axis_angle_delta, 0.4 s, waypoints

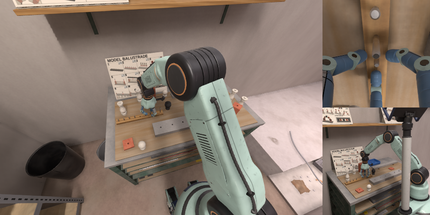R 512 154 44, 0 0 -100, -87 50 0, 32, tips 0 -24 146, 21 12 146, -21 12 146. Base. Head -14 50. Camera 47 192 646, 62 -16 -77, -24 -97 0

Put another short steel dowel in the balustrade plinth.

position: 0.0 0.0 -0.1; rotation: 0.24 -0.97 0.00 0.1; gripper: 2.3; thumb: 0.0 0.5 0.0; index: -0.4 -0.2 0.0; middle: 0.4 -0.2 0.0
base: 0.0 0.0 0.0
head: 0.0 0.1
